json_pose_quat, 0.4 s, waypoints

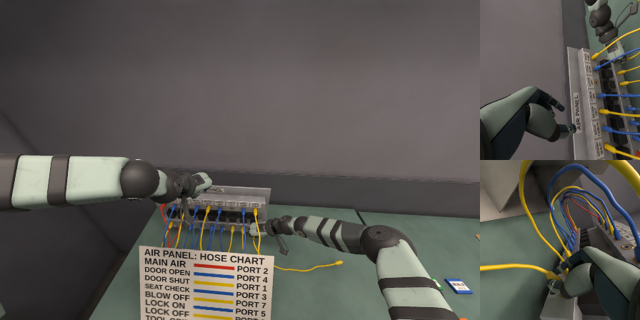R 545 -8 889, 27 16 -95, -5 99 16, 4, tips 13 27 104, 14 48 106, 6 38 53, -8 36 47. L 497 180 1202, 35 32 -88, -77 63 -8, 17, tips 12 -19 105, 13 -60 105, 5 -36 62, -8 -34 55. Base. Camera 143 10 1596, 81 9 -58, 11 -99 0
{"right": {"position": [0.545, -0.008, 0.889], "rotation": [0.139, -0.012, 0.987, 0.082], "gripper": 0.004, "thumb": [0.013, 0.027, 0.104], "index": [0.014, 0.048, 0.106], "middle": [0.006, 0.038, 0.053], "ring": [-0.008, 0.036, 0.047]}, "left": {"position": [0.497, 0.180, 1.202], "rotation": [0.234, -0.423, 0.872, 0.071], "gripper": 0.017, "thumb": [0.012, -0.019, 0.105], "index": [0.013, -0.060, 0.105], "middle": [0.005, -0.036, 0.062], "ring": [-0.008, -0.034, 0.055]}, "base": [0.000, 0.000, 0.000]}

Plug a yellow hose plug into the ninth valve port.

{"right": {"position": [0.547, -0.010, 0.888], "rotation": [0.149, 0.003, 0.986, 0.071], "gripper": 0.000, "thumb": [0.014, 0.037, 0.101], "index": [0.015, 0.038, 0.102]}, "left": {"thumb": [0.012, -0.018, 0.105], "middle": [0.005, -0.036, 0.063], "ring": [-0.008, -0.034, 0.054]}}
